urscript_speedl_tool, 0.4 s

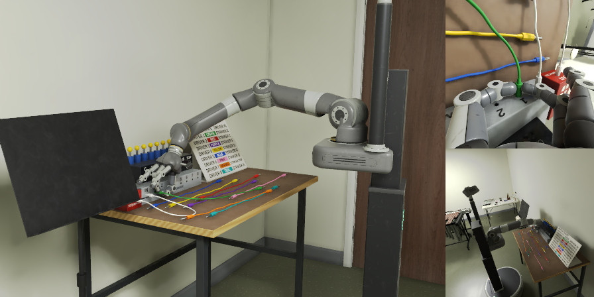R -251 507 2017, -30 81 -50, -41 -58 -70, 8, tips 0 -18 157, 30 94 177, 0 13 160, -30 105 172. Base. Camera 545, 0 16 99, 100 -1 0

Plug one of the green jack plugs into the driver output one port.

speedl(in_tool([0.003, 0.001, -0.024, 0.00, 0.00, 0.00]), a=5)
rq_move(214)
set_thumb([0.000, -0.015, 0.003])
set_index([0.000, 0.043, -0.023])
set_middle([0.000, 0.025, 0.000])
set_ring([0.000, 0.026, -0.023])
set_base([0.000, 0.000, 0.000])
